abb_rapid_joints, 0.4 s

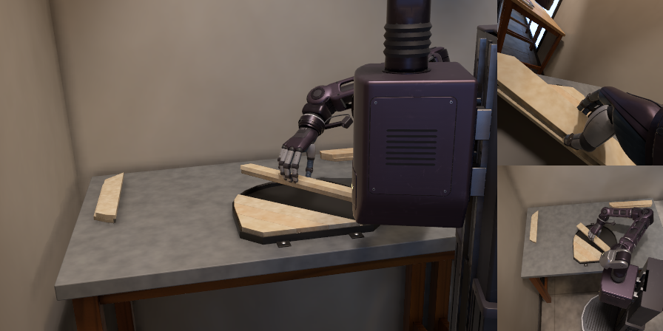R joints 85 114 -104 110 137 -63 -86, 254 -381 88, 4 20 -98, 47 86 19, 43, tips 13 11 105, 17 67 105, 3 67 106, -11 67 102, -23 63 92. Torso joints 654. Base. Camera 104 821 527, 21 -92 -32, -98 -21 -5
MoveAbsJ [85.2,114.3,-104.0,109.5,137.1,-63.0,-85.7], vmax, fine, tool0;
g_MoveTo 43.4;
Set_thumb [13.0,11.3,104.6];
Set_index [17.5,67.2,105.4];
Set_middle [3.4,67.3,105.6];
Set_ring [-10.5,67.4,102.1];
Set_little [-23.4,63.3,91.8];
Set_torso [654.4];
Set_base [0.0,0.0,0.0];

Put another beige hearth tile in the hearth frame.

MoveAbsJ [85.3,113.3,-107.7,109.6,137.3,-62.5,-91.0], vmax, fine, tool0;
g_MoveTo 28.5;
Set_thumb [15.4,48.4,92.5];
Set_index [16.8,46.4,101.5];
Set_middle [3.4,54.9,102.5];
Set_ring [-10.2,61.9,101.3];
Set_little [-23.3,63.4,91.8];
Set_base [-0.1,0.0,0.0];
